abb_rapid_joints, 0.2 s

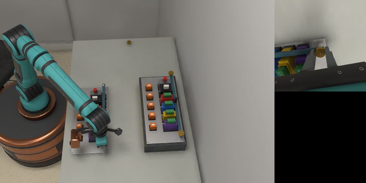R joints 54 15 89 0 76 127, 498 -600 63, 0 0 -100, -2 -100 0, 26. Camera 549 -1245 1338, 10 58 -81, 98 -17 0
MoveAbsJ [54.0,14.9,89.4,0.0,75.5,127.1], vmax, fine, tool0;
g_MoveTo 26.1;

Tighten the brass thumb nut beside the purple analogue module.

MoveAbsJ [54.0,14.9,89.4,0.0,75.6,127.0], vmax, fine, tool0;
g_MoveTo 0.3;
